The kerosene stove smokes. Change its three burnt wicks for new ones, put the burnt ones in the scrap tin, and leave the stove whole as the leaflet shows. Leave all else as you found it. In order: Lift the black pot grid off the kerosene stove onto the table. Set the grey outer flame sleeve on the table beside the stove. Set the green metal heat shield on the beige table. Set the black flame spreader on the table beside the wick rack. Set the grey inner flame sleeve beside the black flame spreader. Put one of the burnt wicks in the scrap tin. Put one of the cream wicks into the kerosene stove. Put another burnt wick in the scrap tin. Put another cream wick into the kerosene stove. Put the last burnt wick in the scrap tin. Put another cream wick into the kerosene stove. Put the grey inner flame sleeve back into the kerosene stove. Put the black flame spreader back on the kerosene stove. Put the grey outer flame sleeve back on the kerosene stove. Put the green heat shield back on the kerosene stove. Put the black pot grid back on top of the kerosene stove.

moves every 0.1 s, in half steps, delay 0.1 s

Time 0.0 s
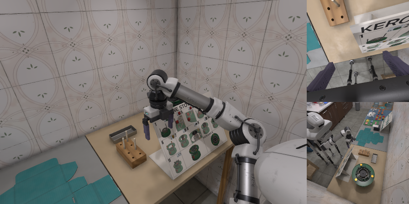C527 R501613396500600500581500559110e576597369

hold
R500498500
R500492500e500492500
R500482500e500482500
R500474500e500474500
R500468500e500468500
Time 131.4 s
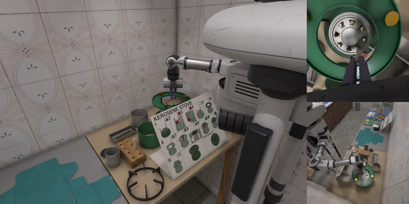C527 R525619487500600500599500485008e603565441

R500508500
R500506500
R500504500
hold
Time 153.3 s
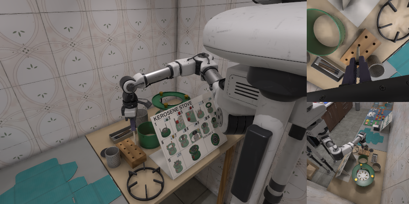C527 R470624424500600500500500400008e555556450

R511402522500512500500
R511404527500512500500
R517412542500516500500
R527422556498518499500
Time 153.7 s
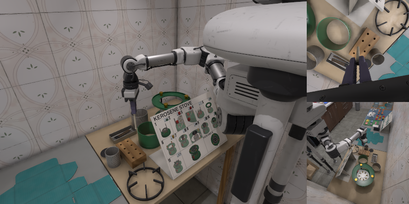C527 R472603429499600500490500400008e561547448

R535438570498520499500
R541454583501524498500
R544474591501526498500
R548488593500524500500
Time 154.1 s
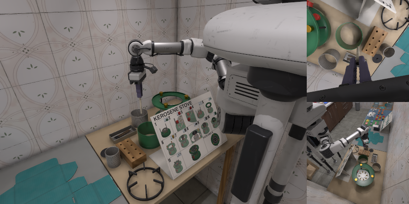C527 R480590445500600500474500404008e569541445

R550498593500522500500
R552502594501522498500
R553500593501522498500
R553498593500524500500
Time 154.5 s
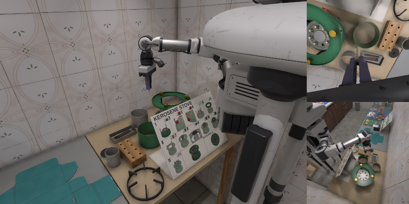C527 R491590466500600500457500410008e578542444

R552498594502524501500
R551498596502522501500
R550498593501522498500
R550500590501522498500
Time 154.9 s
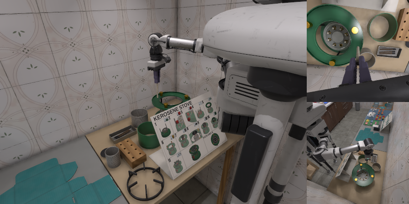C527 R503589486499600499442499418008e582544444

R546512582501520498500
R539528569500518500500
R523546542
R509562518
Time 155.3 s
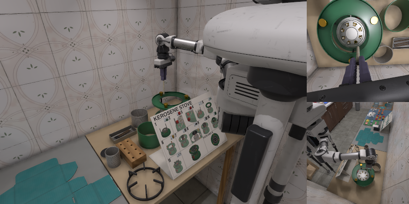C527 R513593502500600499431499427008e581546445

R500568503503500500500
R499566502
R498552499
R501540498
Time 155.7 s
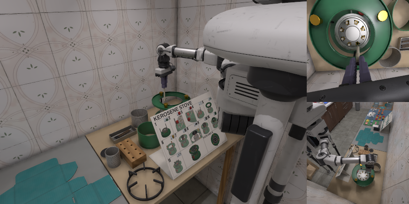C527 R513607503500600500431500427008e583553446

R501520498
R498506499
hold
R500500500
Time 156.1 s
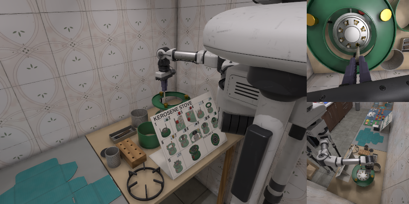C527 R513611503500600500431500427008e584555447

R502502501
R502508501
R502514501
R502522501
R502528501
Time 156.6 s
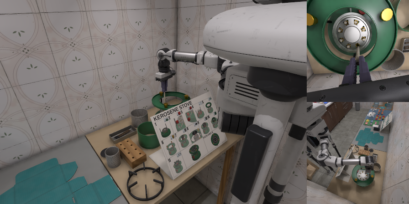C527 R513613503500600500431500427008e584556447

R502526501
R502518501
R502508501
hold
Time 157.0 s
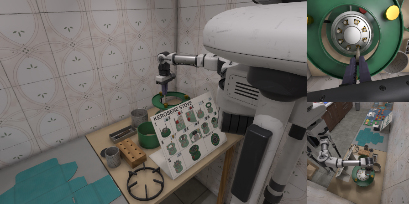C527 R513618504500600500431500427008e584559447

hold
R500502500
R500504500
R500508500
R502510501
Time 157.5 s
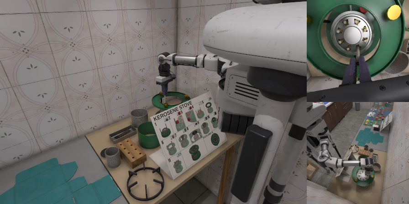C527 R513619504500600500431500427008e584559447

R502510501
R502508501
hold
hold
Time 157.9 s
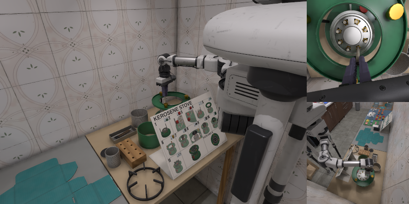C527 R514620504500600500431500427008e584560447

hold
R500510500
R500520500
R500532500
R497538500
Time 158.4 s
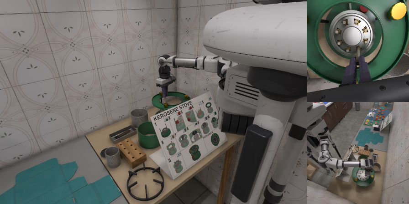C527 R514623504500600500431500428008e584561448

R497540500
R500540500
R500542500
R500540500
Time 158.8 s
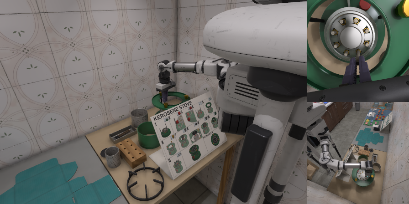C527 R513631504500600500431500428008e584565448

R500536500
R498530499
R498520499
R500512500
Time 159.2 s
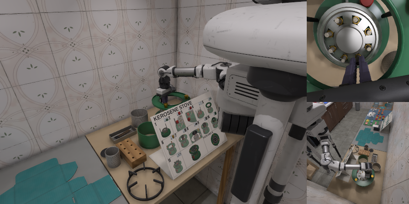C527 R513639504500600500431500428008e584569449

R500510500
R500510500
R500508500
R500506500
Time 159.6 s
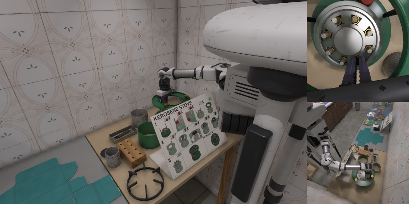C527 R513642504500600500431500427008e584570449

hold
hold
R500502500
R500500500
hold
hold
R500500500500500500512
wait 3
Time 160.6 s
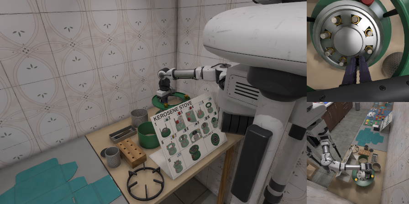C527 R513642504500600500431500427008e584570449

hold
hold
hold
hold
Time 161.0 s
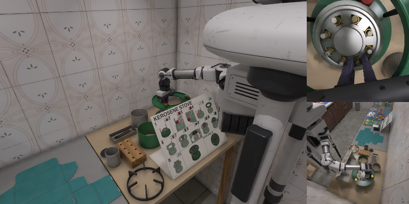C527 R513642504500600500431500427020e584570449

hold
R500484500
R502464501
R502448501
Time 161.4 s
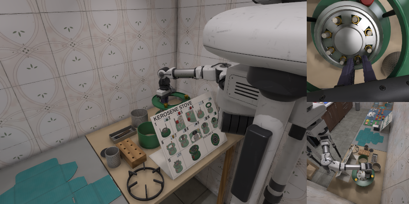C527 R513640504500600500431500427020e584570449

R500440500500500500540
R500434497500500500540
R501434493500498500540
R500438484500484500540e505478497
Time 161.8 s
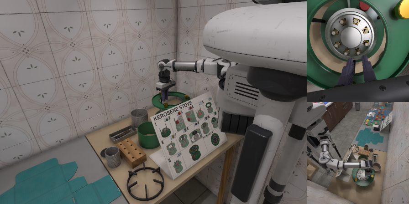C527 R513626503500600500431500427020e585563448

R498444477498470499540
R497448472498466499540
R498448470500466500537
R500456474500470500500
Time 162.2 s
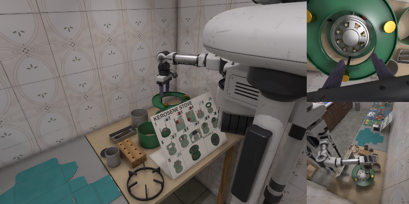C527 R513614498500600500448500415064e586558447

R498468480500478500500
R498484490500488500500
hold
hold
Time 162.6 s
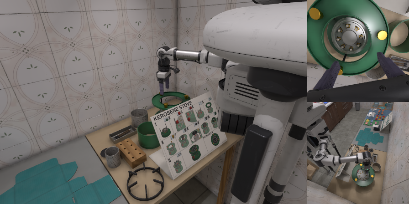C527 R513608495500600501460501408085e588555445

hold
hold
Re497486497
R498500499e495462493
Re492446488
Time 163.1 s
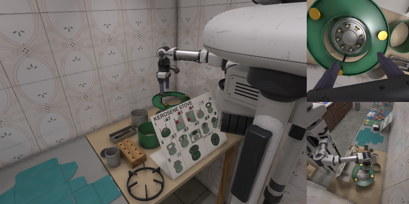C527 R513609495500600500460500408085e588554445

Re489442485
Re484446484
Re485452487
hold
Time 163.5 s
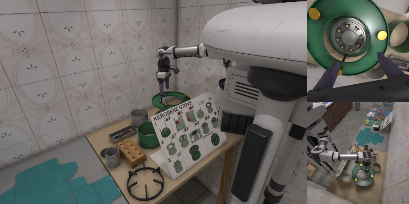C527 R513609495500600500460501408085e586542442

hold
R502502501
R502500501
hold
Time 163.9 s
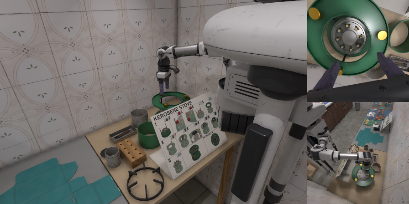C527 R513609495500600500460500408085e585539441

R495500493500498500500
R482506478500492500500e499512504
R466510459500484500500e501530511
R449512440498476499500e496540517
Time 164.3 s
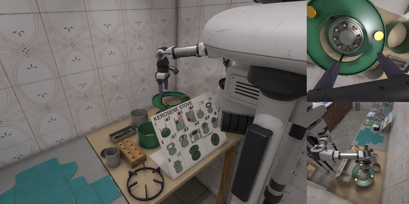C527 R510609492500600501464501407085e585540442

R436512427500470500500e483526514
R433512421500468500500
R435512421500470500500
R435512418499470502500
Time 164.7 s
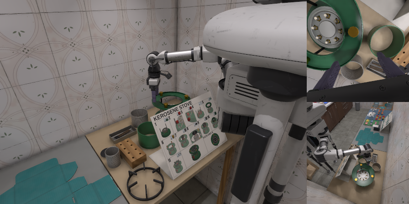C527 R497612476500600501485501401085e582545444

R435514418499468502500
R434514420500468500500
R434514423500470500500
R434516423498470499500
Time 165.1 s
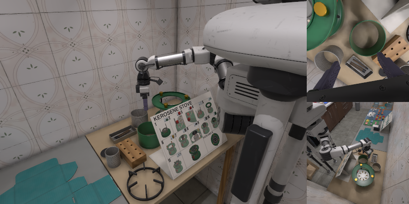C527 R482615459500600501509501400085e573546446

R436516424498472499500
R437514422499474502500
R437514420499476502500
R435514421500476500500
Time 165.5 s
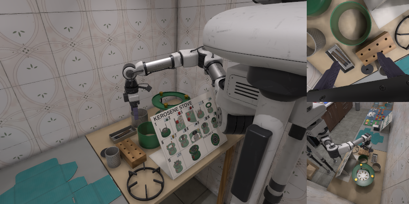C527 R468618442500600500529500404085e559547448

R434516423500476500500
R433516421500474500500
R433516421500474500500
R433518421499476502500
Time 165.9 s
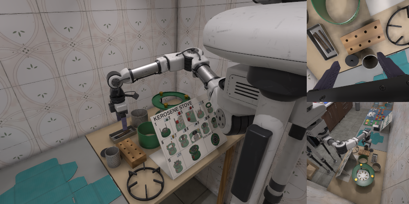C527 R454621425501600500547500412085e542549447

R437528428499478502500
R455546448502484501500
R474562468502490501500
R489570485
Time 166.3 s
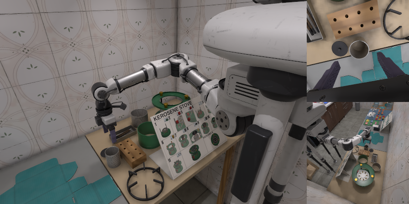C527 R442629411500600501559500419085e526554443

R497568497
R500556503
R502540501
R502520501
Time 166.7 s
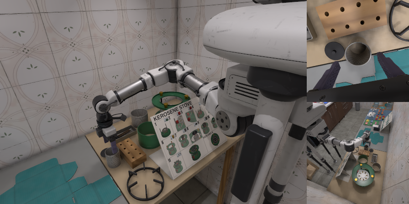C527 R441643411500600500559500420085e523561443

R500506500
hold
hold
R500506500500500500494
R500514500
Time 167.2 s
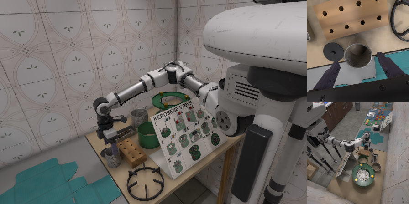C527 R441644411500600500559500420085e523563443

R500524500
R502532501
R502534501
R500530500
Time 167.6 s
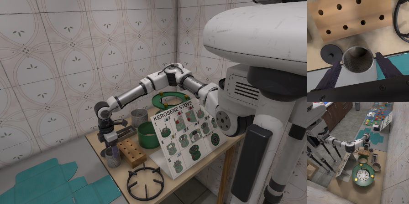C527 R442650411500600500559500420079e522565443

R501524498
R501518498
R500510500
hold
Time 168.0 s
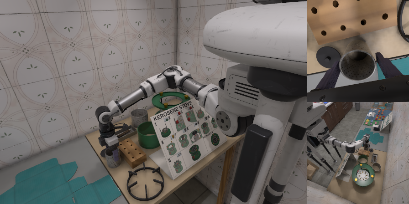C527 R442655411500600500559500420079e521568443

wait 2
R502500501500500500494
hold
R500500500
R500500500500500500494
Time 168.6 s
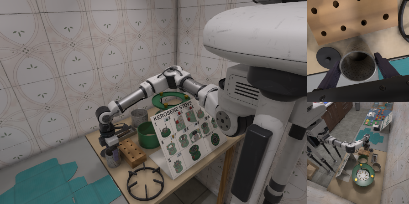C527 R442655411500600500559500420073e521568443

hold
R500500500500500500494
hold
R500500500500500500494
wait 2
R500484500
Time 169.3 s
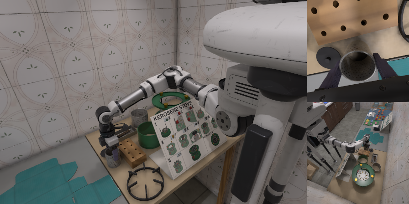C527 R442655411500600500559500420069e521568443

R500468500
R501450498
R503438500
R506430505
